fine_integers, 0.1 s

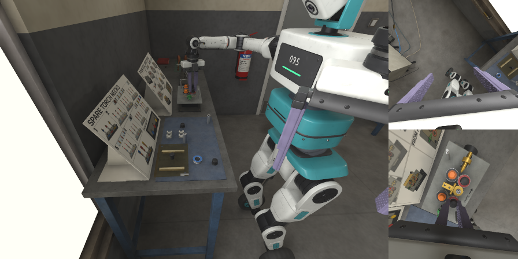R 410 -476 115, 0 0 -100, -97 -24 0, 22. L 306 378 323, 0 0 -100, 76 -65 0, 128. Base. Camera 532 523 542, -11 -80 -59, -99 13 1
40993,-47613,11533,-24669,19413,-20,2159,30628,37786,32267,-28543,-13105,-34,12800,0,0,0

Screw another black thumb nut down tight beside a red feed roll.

41062,-47684,11533,-19571,24550,-32,1384,30634,37765,32270,-28547,-13080,-41,12800,1,-3,3
